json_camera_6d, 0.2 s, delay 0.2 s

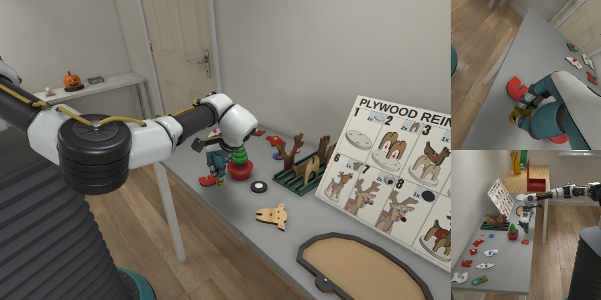R -18 75 784, 8 87 49, -50 -39 77, 3, tips 15 38 124, 24 57 126, 7 56 126, -10 41 57, -21 41 51. Base. Camera 1297, -8 -87 -50
{"arm": {"position": [-0.018, 0.075, 0.784], "rotation": [-0.861, 0.310, -0.403, -0.502, -0.393, 0.770], "gripper": 0.003, "thumb": [0.015, 0.038, 0.124], "index": [0.024, 0.057, 0.126], "middle": [0.007, 0.056, 0.126], "ring": [-0.010, 0.041, 0.057], "little": [-0.021, 0.041, 0.051]}, "base": [0.000, 0.000, 0.000]}

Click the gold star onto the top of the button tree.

{"arm": {"position": [-0.009, 0.028, 0.779], "rotation": [-0.940, 0.199, -0.277, -0.332, -0.351, 0.875], "gripper": 0.000, "thumb": [0.016, 0.052, 0.120], "index": [0.023, 0.051, 0.124], "middle": [0.006, 0.049, 0.123], "ring": [-0.010, 0.043, 0.056], "little": [-0.021, 0.042, 0.051]}, "base": [0.000, 0.000, 0.000]}
